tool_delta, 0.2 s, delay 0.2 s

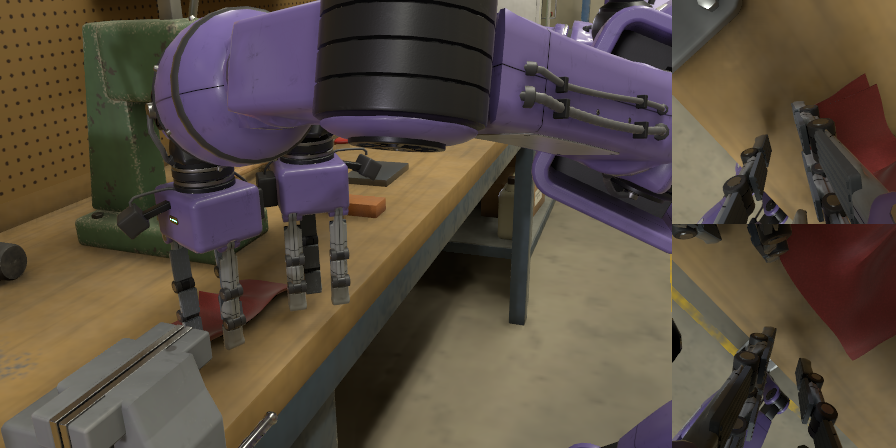R -44 351 745, 0 100 0, -21 0 98, 30. L -147 352 654, 0 100 0, -65 0 76, 30. Camera 394, -2 34 94, 100 5 0

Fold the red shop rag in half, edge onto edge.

R500500498500499500500 L500500498500500500500
